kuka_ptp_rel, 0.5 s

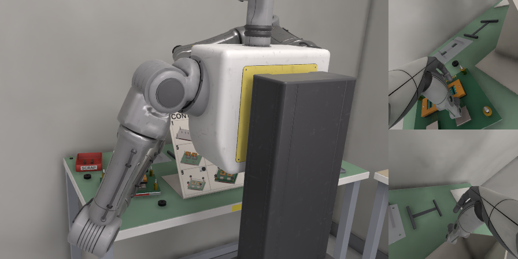R joints 98 44 -95 102 -107 96 -47, 585 -141 217, 0 0 -100, 56 -83 0, 18, tips 16 26 122, 17 74 124, 7 47 80, -11 44 71. L joints 5 24 -36 131 8 -82 35, 479 130 36, 0 -12 -99, -97 25 -3, 29, tips 15 -19 122, 17 -81 124, 7 -47 73, -11 -45 64. Torso joints 813. Base. Camera -638 564 589, 83 -48 -30, -49 -87 4

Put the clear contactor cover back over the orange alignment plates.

R: GRIP(18.7)
L: PTP_REL {A1 0.85, A2 0.02, A3 0.34, A4 1.31, A5 0.63, A6 -1.96, A7 0.29}
L: GRIP(29.5)
L: SET_middle({middle_x 0.0, middle_y -0.1, middle_z 4.1})
L: SET_ring({ring_x 0.0, ring_y 1.7, ring_z 4.2})
